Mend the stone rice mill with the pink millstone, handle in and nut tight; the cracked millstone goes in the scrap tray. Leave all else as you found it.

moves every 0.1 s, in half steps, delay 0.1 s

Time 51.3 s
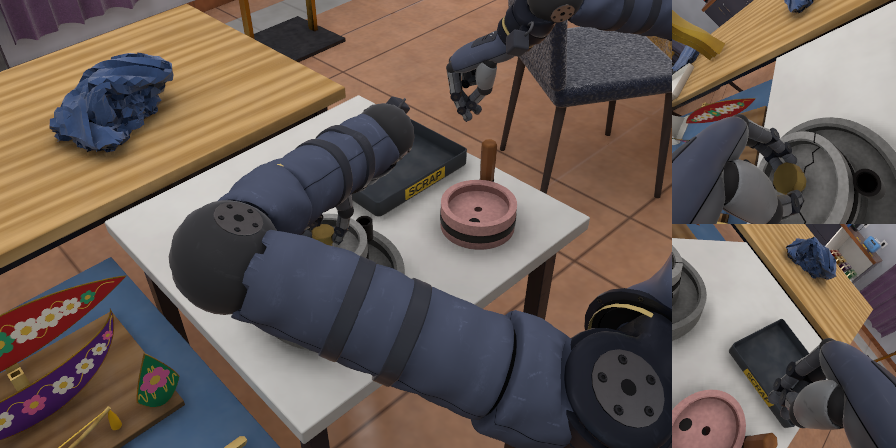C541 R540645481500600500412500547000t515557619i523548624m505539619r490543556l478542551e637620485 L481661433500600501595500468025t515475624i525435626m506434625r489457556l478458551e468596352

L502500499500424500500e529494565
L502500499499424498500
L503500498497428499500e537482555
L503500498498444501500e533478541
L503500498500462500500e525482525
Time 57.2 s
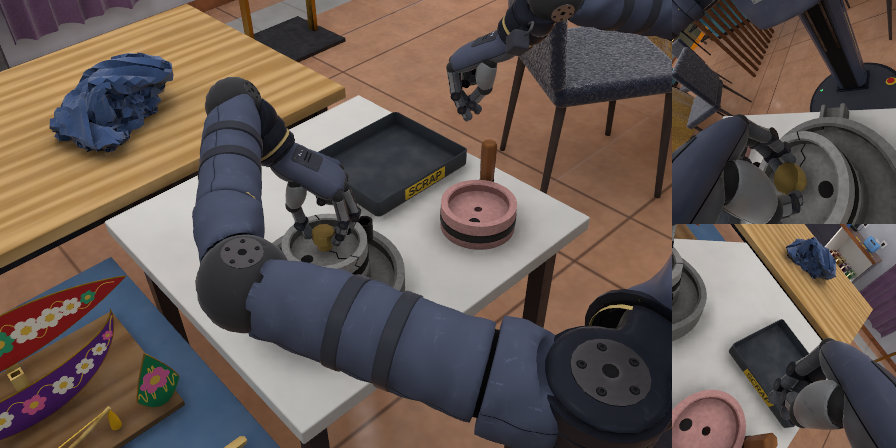C541 R540644481500600500412500547000t515557619i523548624m505539619r490543556l478542551e637620485 L481661433500600500402500519026t515475624i524434626m506434625r490460562l479460555e467617365

Lr500500497l500500498
hold
L500500500500496500500r500499497l500499498
L500500500500480500500
L500500500500460500500
L500500500500440500500r499499499l500499499e480496446
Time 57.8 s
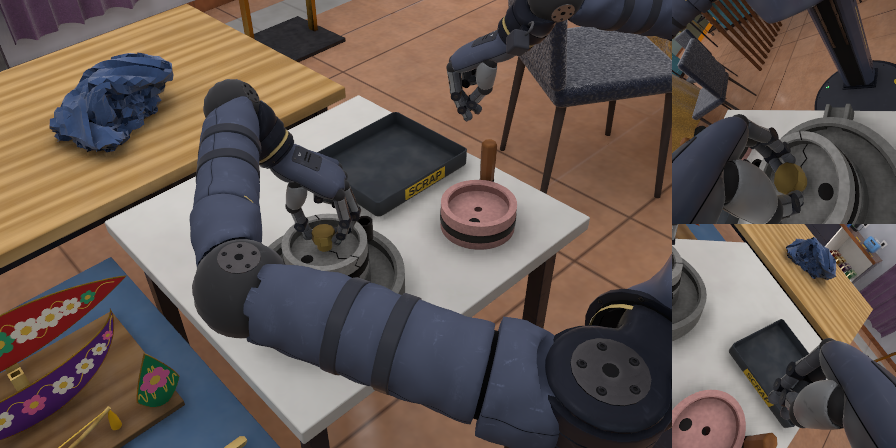C541 R540644481500600500412500547000t515557619i523548624m505539619r490543556l478542551e637620485 L481661433500600500400500509026t515475624i524434625m506434625r490459557l479459552e466617363

L500500500500426500500
L500500500502422499500
L499500498502422499500m500509497r500498499e484490422
L499500498500420500500
L500500500500420500500
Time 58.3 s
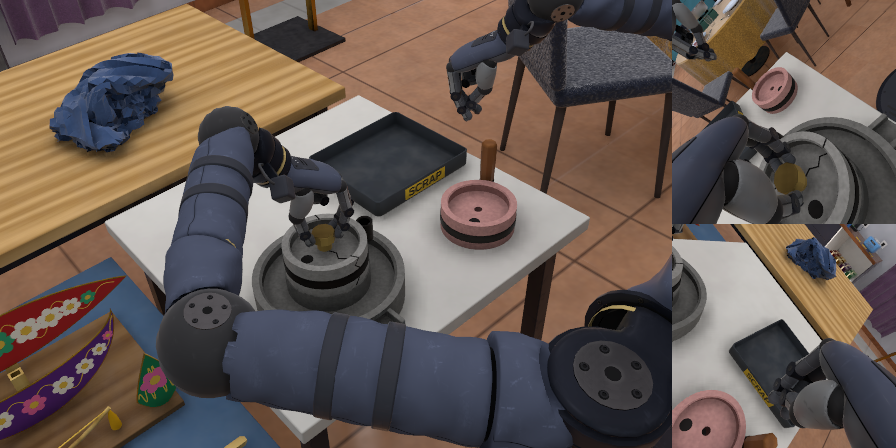C541 R539644481500600500412500547000t515557619i523548624m505539619r490543556l478542551e636620485 L481661433500600500417500444026t515475624i524434625m506434625r490457556l478458551e461616346

L499500498500420500500e499476442
L499500498500420500500
L499500498500420500500
L499500498500422500500
L500500500500422500500e511458491
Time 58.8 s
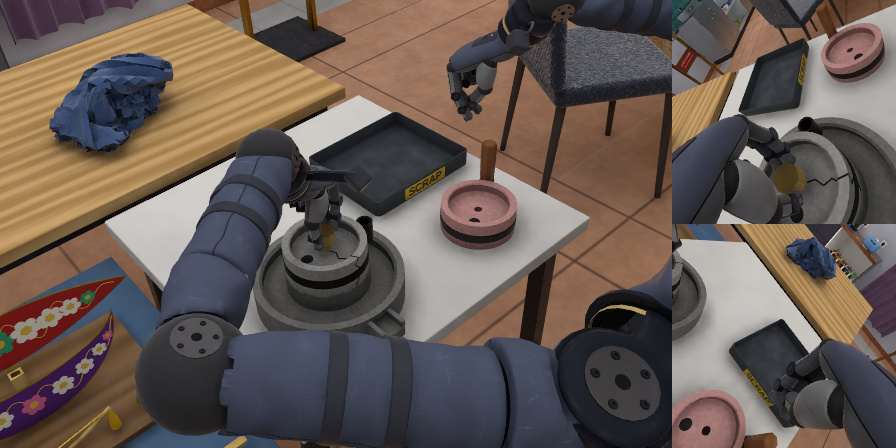C541 R540644481500600500412500547000t515557619i523548624m505539619r490543556l478542551e637621485 L481661433500600500478500402026t515475624i524434625m506434625r490457556l478458551e461609332

L502502499500422500500
L501502497499422503500
L501502497498422501500
L500502500498420501500e513466551
L500502500498418501500
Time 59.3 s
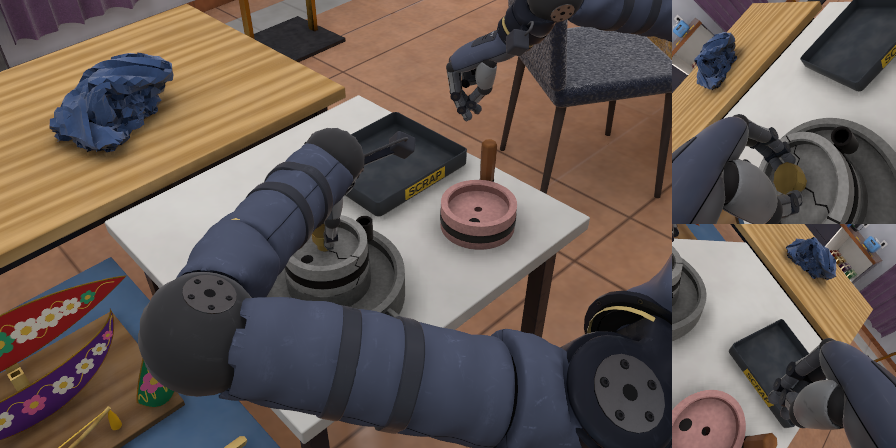C541 R539644481500600500412500547000t515557619i523548624m505539619r490543556l478542551e636621485 L481661433501600501548500412026t514474624i524434625m506434625r490457556l478458551e464600334

L502502499498418501500
L502502499498420501500e525472574
L502502499497420502500
L502502499496418500500
L502502499497418499500e532490574
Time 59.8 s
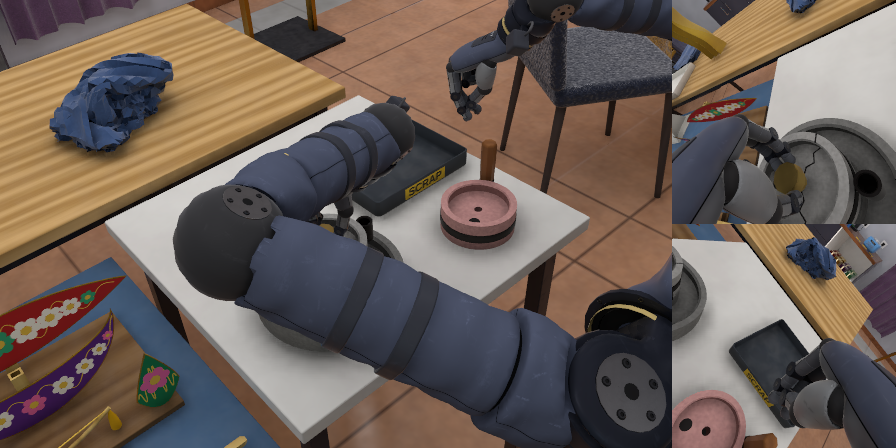C541 R540644481500600500412500547000t515557619i523548624m505539619r490543556l478542551e636620485 L481660433500600501595500469026t514474624i524434625m506434625r490457556l478458551e469592352

L502502499497420499500
L502502499497420499500
L502502499497422499500e528506560
L502502499497438499500
L503502501497458499500e522496531
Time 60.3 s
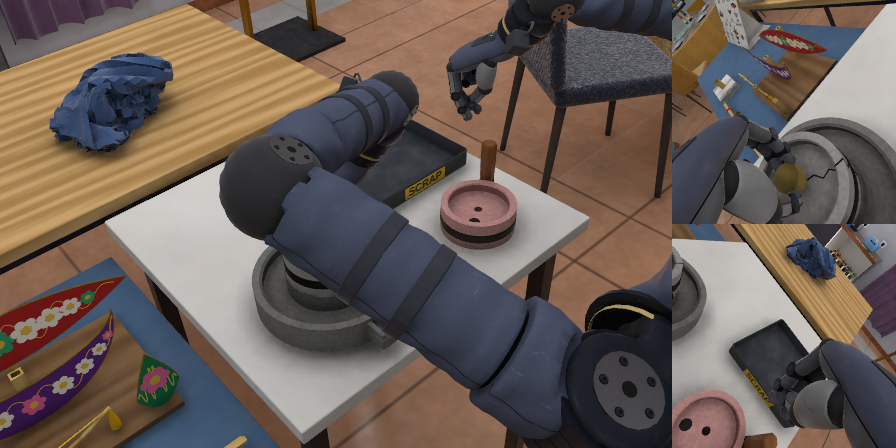C541 R540644481500600500412500547000t515557619i523548624m505539619r490543556l478542551e636620485 L481660433500600501592500540026t514474624i524434625m506434625r490457556l478458551e477591369

L503498501497478499500t504481494m500510496
L503496501498492501500e515486509
hold
hold
hold
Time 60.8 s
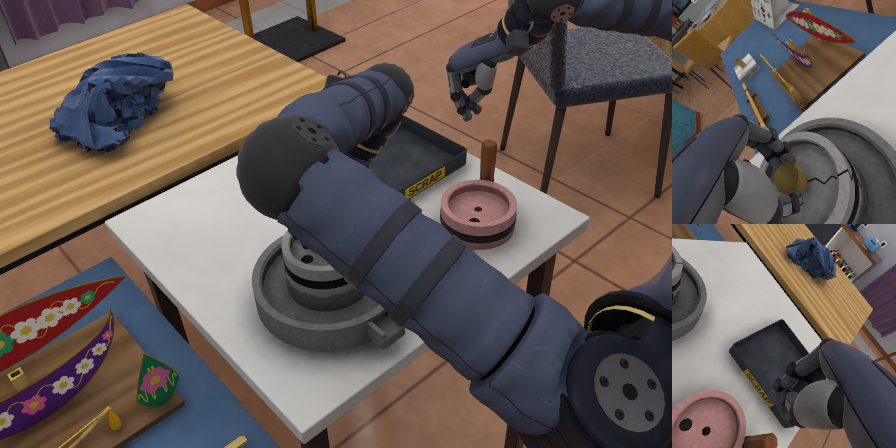C541 R539644481500600500412500547000t515557619i523548624m505539619r490543556l478542551e636621485 L481660433499600500585500553026t515474624i524434625m507434625r490457556l478458551e481589373

hold
L503498501t502490498i499505499m500505498
L502502499500504500500t500499500i500501500m500501500
L500502500500522500500t500502500i500499500m500499500
L500502500499544498500t500503500i500498500m500498500
L500502500499568498500t500504500i500497500m500496500e480488456
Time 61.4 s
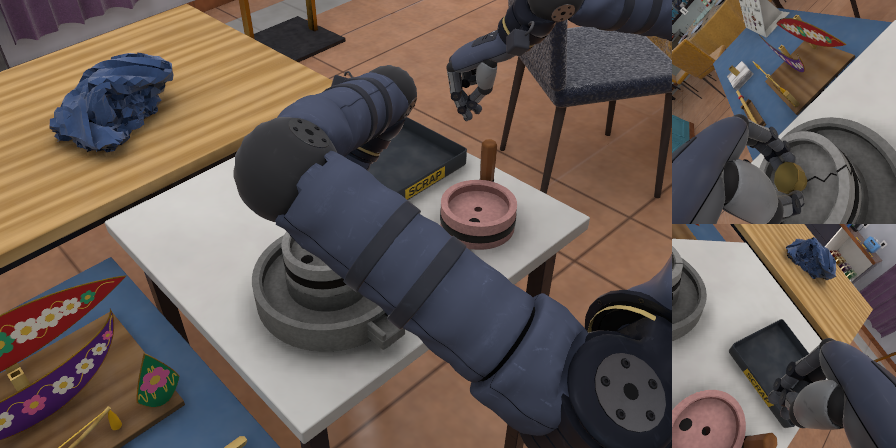C541 R540644481500600500412500547000t515557619i523548624m505539619r490543556l478542551e636621485 L481660433499600500590500543030t516476624i524432626m507432626r490457556l478458551e480589372

L500500500500584500500t500507500i500492500m500491500r500501502l500501501
L501498497500592500500t500509500i500489499m500488499r500504504l500501504
L501498497500594500500m500491499r500501505l500501503e463506419
L499500498502592499500i500496500m500496500r500501503l501501505
L500500500502592499500r500499504l500500503e466524413
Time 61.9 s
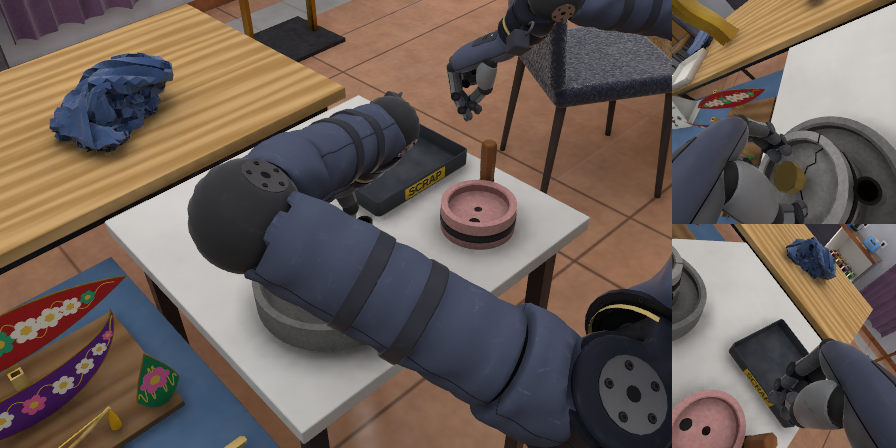C541 R540644481500600500412500547000t515557619i523548624m505539619r490543556l478542551e637620485 L481660433500600499593500464051t515486624i524420625m507419625r490459560l478460554e472588356

L500500500502594499500l500500503
L499500498500594500500r500500503e474534422
L497500499502588499500r500500502
L497500499502582499500l501500501
L497500499502578499500r500501502l501501502
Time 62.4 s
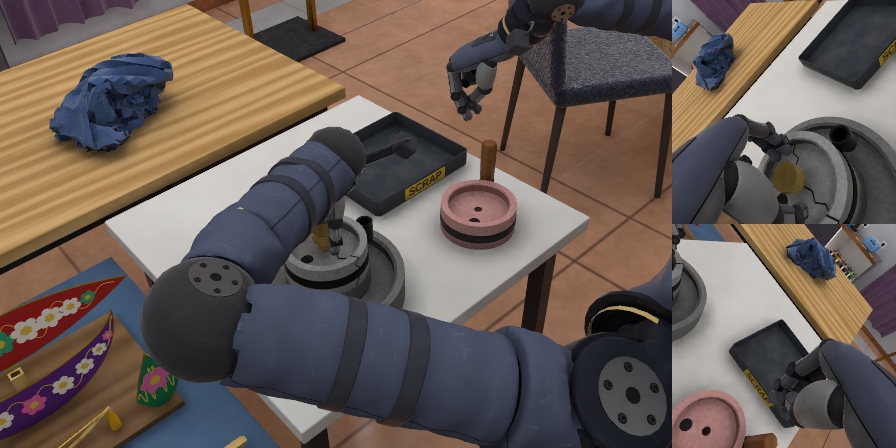C541 R540644481500600500412500547000t515557619i523548624m505539619r490543556l478542551e636621485 L481660433500600500534500406052t515487624i524420625m507419626r490459565l478460558e465596335

L498500501502576499500r500501501l500501501
L498500501499576498500l500501501e483558499
L498500501499580498500e481580514
L497502499500586500500
L499502498500590500500
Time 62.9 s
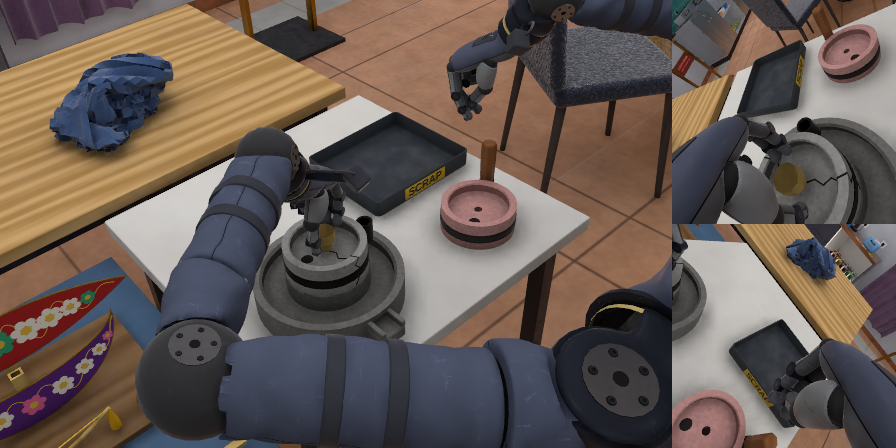C541 R540644481500600500412500547000t515557619i523548624m505539619r490543556l478542551e637620485 L481661433500600500461500408052t515487624i524420625m507419626r490460566l479461560e461611332

L501500502500592500500
L501500502500594500500
L501500502500596500500
L500502500500594500500
L500502500500590500500e525492586
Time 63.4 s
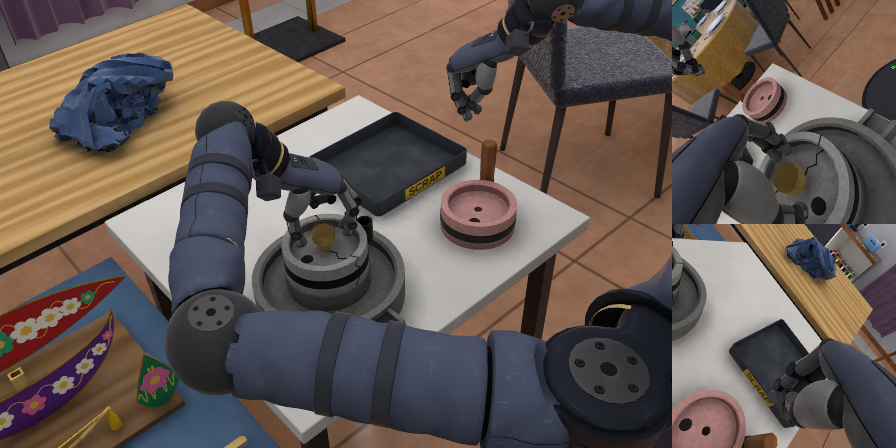C541 R539644481500600500412500547000t515557619i523548624m505539619r490543556l478542551e637620485 L481660433500600500404501471052t515487624i524420625m507419626r490460566l479461560e462619349

L500500500498574501500
L500498500499550503500
L500500500499526503500
hold
hold
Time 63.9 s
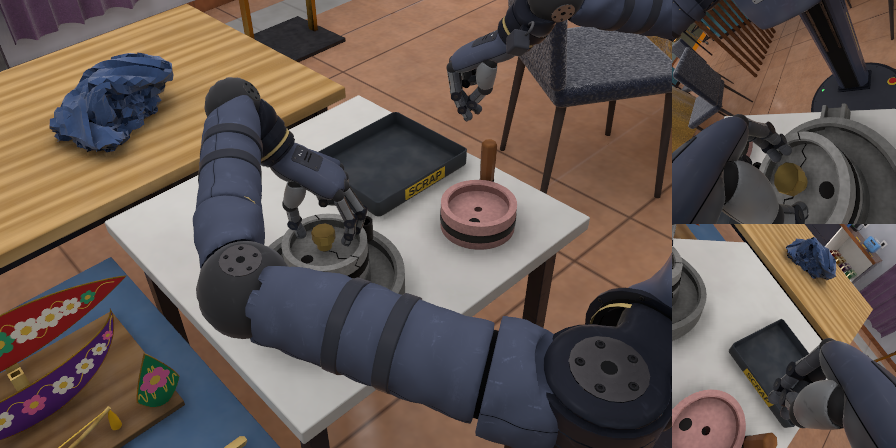C541 R540644481500600500412500547000t515557619i523548624m505539619r490543556l478542551e637620485 L481661433501600500402501519052t515487624i524420625m507419626r490460566l479461560e466619365

hold
Lt500496500i500504500m500505500
Lt500495500i500505500
Li500505500m500505500
Lt500496500i500505500m500505500
Lt500496500i500505500m500505500
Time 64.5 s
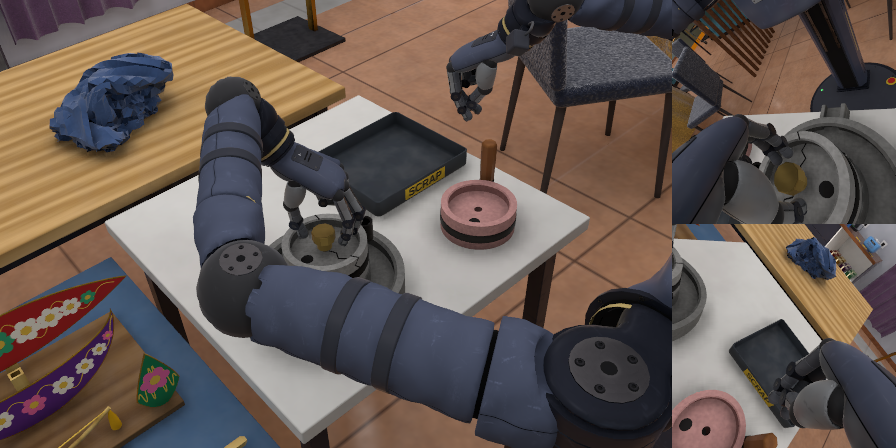C541 R540644481500600500412500547000t515557619i523548624m505539619r490543556l478542551e637620485 L481661433500600500402500519043t515483624i524425625m507424625r490460566l479461560e467619365

Li500505500m500506500
Lt499497500i500505500m500506500
Lt499496500i500505500m500506500
Li500505500m500506500
Lt500496500i500501500m500501500
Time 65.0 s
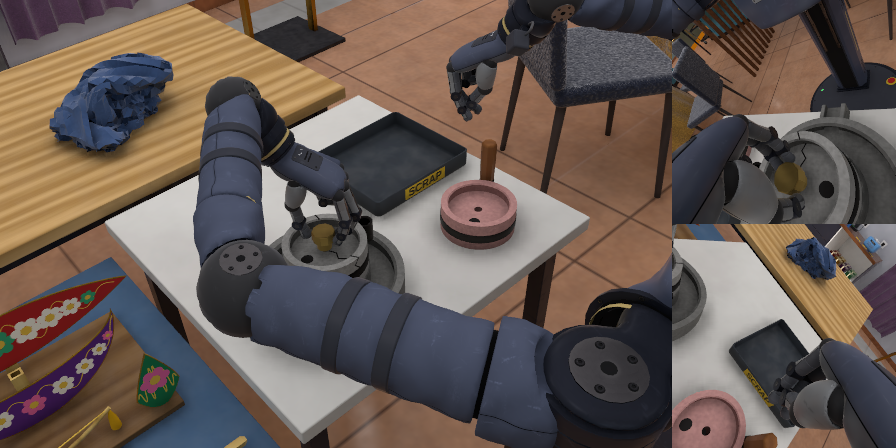C541 R540644481500600500412500547000t515557619i523548624m505539619r490543556l478542551e637620485 L481661433500600500402500519031t515478624i524432626m507432626r490460566l479461560e467619365

Li499503499m500503498
Lt501489497i499506498m499506497r500500498l500499498
Lt502482495i499510497m499510496r500500497l501500497
Lt502481495i499510497m499510496r500500497l501500497
Lt502481495i498511497m500511496r500500497l501499497
Lr500500497l501500497
Lr500500497l500500498
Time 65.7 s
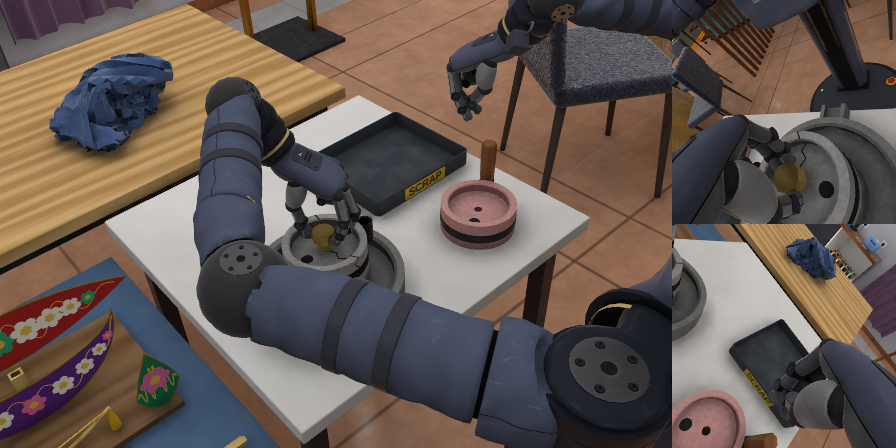C541 R540644481500600500412500547000t515557619i523548624m505539619r490543556l478542551e637620485 L481661433500600500402500519026t515475624i524434625m506434625r490460562l479460556e467619365

Lr500500497l500500498
hold
L499500498500498500500r500499498l500499498
L499500498500482500500
L500500500500462500500e487496464
L499500498500442500500r500499498l500499499
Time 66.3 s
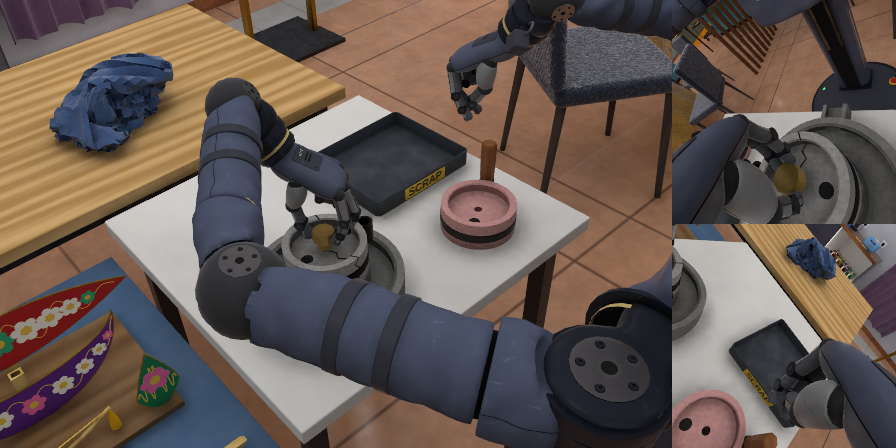C541 R540644481500600500412500547000t515557619i523548624m505539619r490543556l478542551e637620485 L481661433500600500401500514026t515475624i524434625m506435625r490459558l479460552e466619363

L499500498500428500500
L499500498500422500500e480494423
L499500498502420499500m499510497r499498499l500499499
L499500498502420499500
L499500498500420500500e493482433
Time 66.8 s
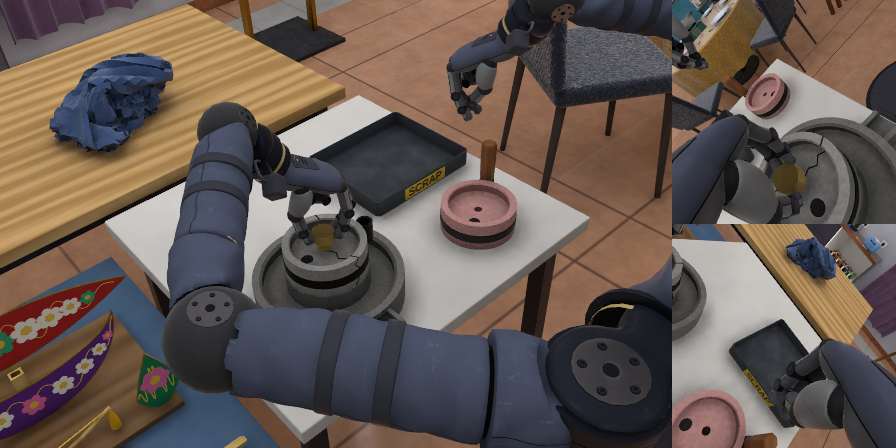C541 R540644481500600500412500547000t515557619i523548624m505539619r490543556l478542551e637620485 L481661433500600500413500451026t514475624i524435625m506435625r490458556l478458551e461617346

L499500498500420500500
L499500498500420500500
L499500498500420500500
L501500497501420502500e507462474
L501500497501420502500
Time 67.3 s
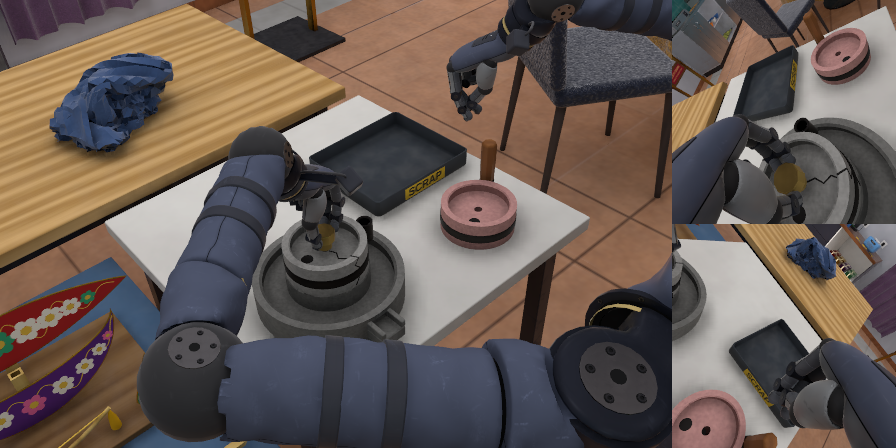C541 R540644481500600500412500547000t515557619i523548624m505539619r490543556l478542551e637620485 L481660433501600500469500405026t514475624i524435625m506434626r490457556l478458551e461612332

L501500497500420500500
L501500497500420500500
L501502497498420501500e509466537
L502502499498420501500
L502502499498420501500
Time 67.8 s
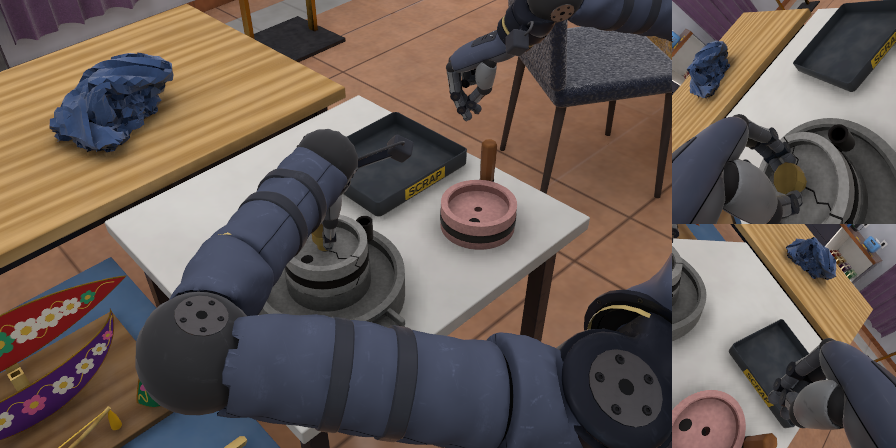C541 R539644481500600500412500547000t515557619i523548624m505539619r490543556l478542551e636620485 L481660433501600501542500409026t514475624i524434625m506434626r490457556l478458551e463603334

L502500499498420501500e519472568
L502500499498418501500
L502502499498418501500e527476577
L502502499498420501500
L502502499497420499500
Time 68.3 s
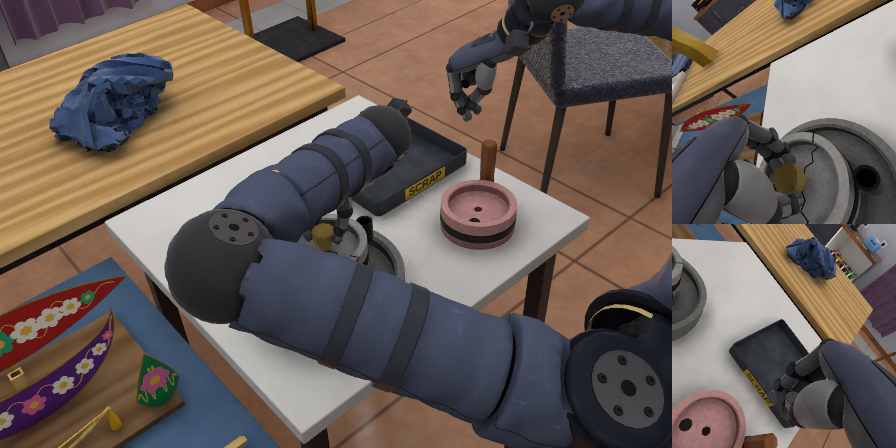C541 R539644481500600500412500547000t515557619i523548624m505539619r490543556l478542551e636620485 L481660433500600501593500462026t514475624i524434625m506434626r490457556l478458551e468596352

L502502499497420499500e532496570
L503502498497420499500e537488566
L504502500497422502500e540480560
L504502500498438501500e537478548
L504500500497458499500e531480530
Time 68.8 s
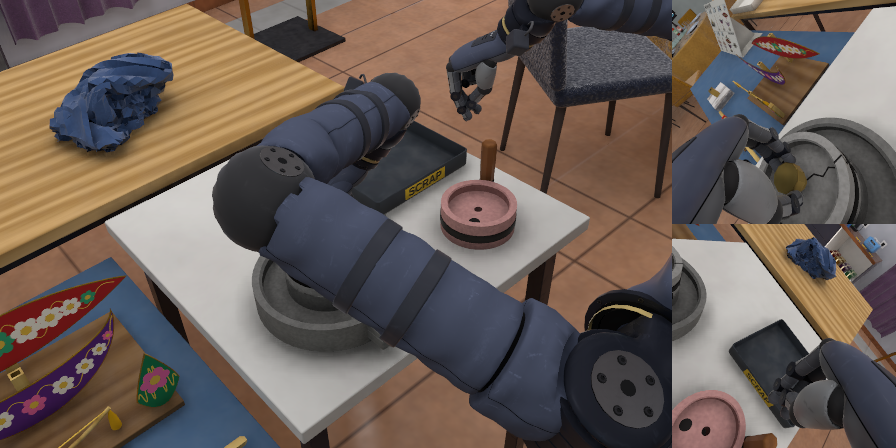C541 R539644481500600500412500547000t515557619i523548624m505539619r490543556l478542551e636620485 L481660433500600501594500535026t515475624i524434625m506434626r490457556l478458551e476593369

L503498501499478498500
L503496501
hold
L503496501
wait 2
L503498501t501491498i499505499m500506498
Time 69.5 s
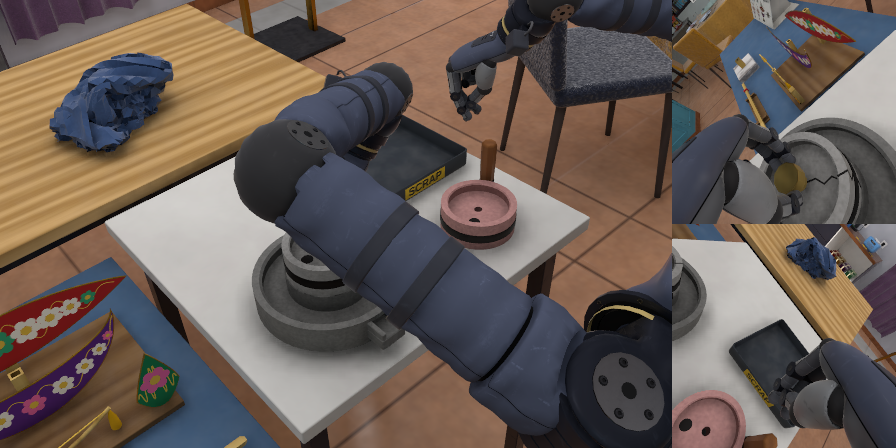C541 R539644481500600500412500547000t515557619i523548624m505539619r490543556l478542551e636621485 L481660433500600500585500553026t515475624i524434625m506434626r490457556l478458551e480590373

L503500501500504500500t499500500i500501500m500501500
L503500501500522500500t500502500i500499500m500499500
L502500499500542500500t500503500i500497500m500497500
L502502499500566500500t500503500i500497500m500496500e482488460
L500502500500584500500t500507500i500492499m500490499r500501502l500501501
L500500500500592500500t500509500i500489499m500488499r501504504l501503503
